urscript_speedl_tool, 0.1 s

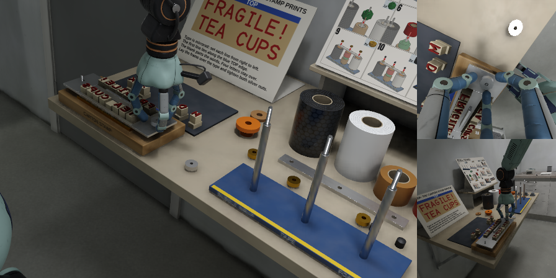R -49 525 840, 0 100 1, -70 0 -71, 39, tips 0 -28 147, 24 13 146, -24 14 147. Base. Camera 589, 6 56 83, 99 -11 0

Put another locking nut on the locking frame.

speedl(in_tool([0.000, 0.000, -0.015, 0.00, 0.00, 0.00]), a=5)
rq_move(184)
set_thumb([0.000, 0.000, 0.000])
set_index([0.000, 0.000, 0.000])
set_middle([0.000, 0.000, 0.000])
set_base([0.000, 0.000, 0.00])
